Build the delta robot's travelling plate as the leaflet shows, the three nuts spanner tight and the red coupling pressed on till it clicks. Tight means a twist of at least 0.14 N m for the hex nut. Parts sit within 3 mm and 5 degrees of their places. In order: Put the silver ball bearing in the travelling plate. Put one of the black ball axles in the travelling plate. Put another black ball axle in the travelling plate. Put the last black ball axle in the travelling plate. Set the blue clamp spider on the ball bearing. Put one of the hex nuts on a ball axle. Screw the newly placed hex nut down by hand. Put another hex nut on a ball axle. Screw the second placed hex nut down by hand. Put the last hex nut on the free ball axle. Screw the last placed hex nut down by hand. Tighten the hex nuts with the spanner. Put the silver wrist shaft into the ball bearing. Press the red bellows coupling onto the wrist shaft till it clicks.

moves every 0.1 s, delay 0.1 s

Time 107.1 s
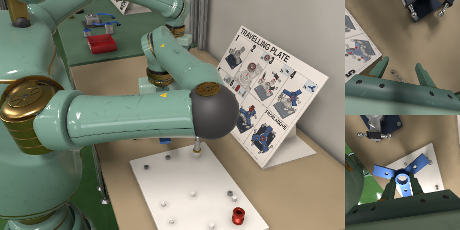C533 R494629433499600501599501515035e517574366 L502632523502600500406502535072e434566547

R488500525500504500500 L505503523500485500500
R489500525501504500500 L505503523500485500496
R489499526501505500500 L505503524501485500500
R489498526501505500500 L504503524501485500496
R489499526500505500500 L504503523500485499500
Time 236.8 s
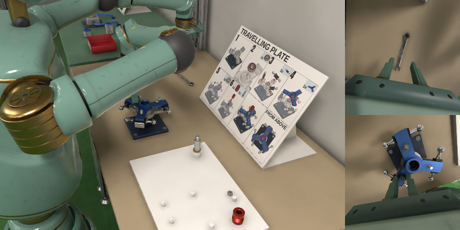C533 R469642483500600501527501404021e502571421 L510639564501600502414502448044e441575544

R500500500500469500500
R500499500500469500500
R499499500500468500500
R499499499501469500500
R499500499500469500500
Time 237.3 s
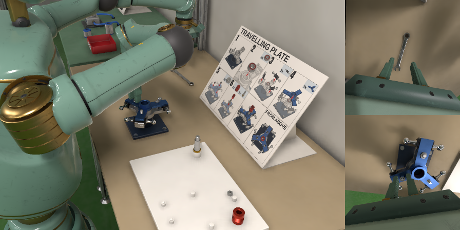C533 R469642483500600501575501434021e501569422 L510639564501600502414502448044e441575544

R500500499500469500500
R500499500500468500500
R500499500500468500500
R500499500500469500500
R500499500500469500500
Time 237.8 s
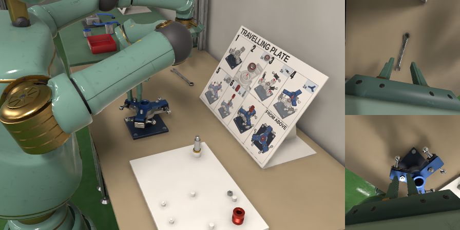C533 R469642483499600501599501487021e500567422 L510639564501600502414502448044e441575544

R499500500500469500500
R499500500500468500500
R499500499500468500500
R500499499500476500500
R500499500500488500500
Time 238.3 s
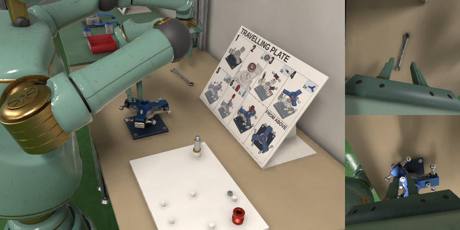C533 R470642483499600500590501543021e500566422 L510639564501600502414502448044e441575544

hold
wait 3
R500499499
hold
hold
hold
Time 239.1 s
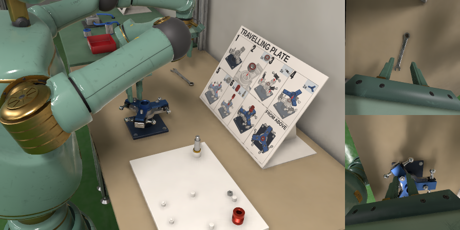C533 R470642483499600500585501552021e500565422 L510639564501600502414502448044e441575544

R500500500500500500495
hold
R499500499500500500495
hold
R500499500500500500496
hold
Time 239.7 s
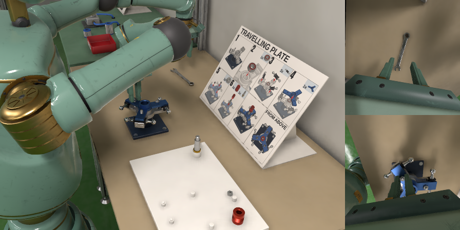C533 R470642483499600500585501552013e500565422 L510639564501600502414502448044e441575544

hold
hold
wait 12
R499499500500509500500
R499499499500525500500
R499499499500536500500
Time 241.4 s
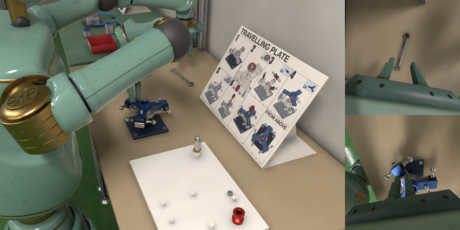C533 R470642483499600500593501538012e500566422 L510639564501600502414502448044e441575544

R499500499500540500500
R499500500500540500500
R499500500500541500500
R499500500500541500500
R500500500500541500500
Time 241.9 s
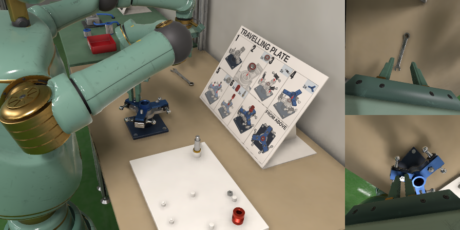C533 R469642483499600501596501472012e500567422 L510639564501600502414502448044e441575544

R500499499500540500500
R500499500500540499500
R500500500500540499500
R499500500500540500500
R500500500500541500500
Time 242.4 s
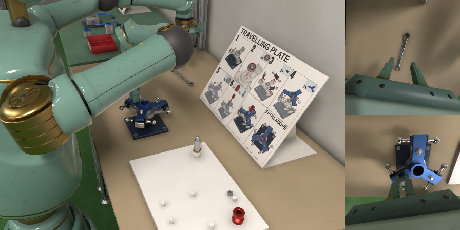C533 R469642483500600501552501414012e501569421 L510639564501600502414502448044e441575544

R500500500500541500500
R500499500500541500500
R500499500500540500500
R500499500500540500500
R500499500500540500500
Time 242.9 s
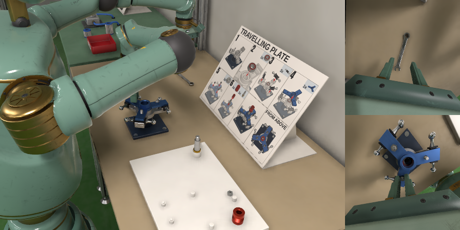C533 R468642484501600501479501402012e502572421 L510639564501600502414502448044e441575544

R500499500500540500500
R500499500500541500500
R500499499500541500500
R500499499500532500500
R500499499500516500500
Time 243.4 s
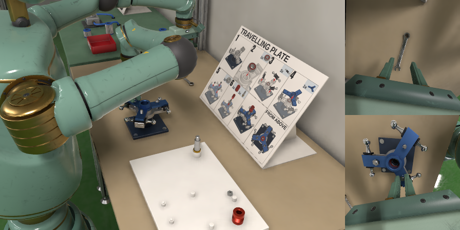C533 R469642485501600500419501441012e503575420 L510639564501600502414502448044e441575544

hold
hold
R500499499500500500514
R500499499500500500509
hold
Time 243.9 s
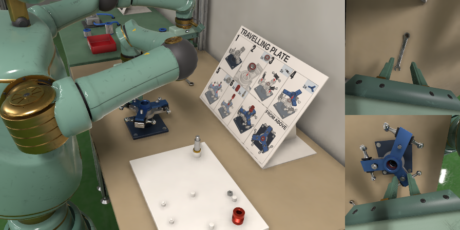C533 R469642485501600500414501448026e503576420 L510639564501600502414502448044e441575544

R499500500
hold
hold
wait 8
R499499500500493500500
R499499500500481500500
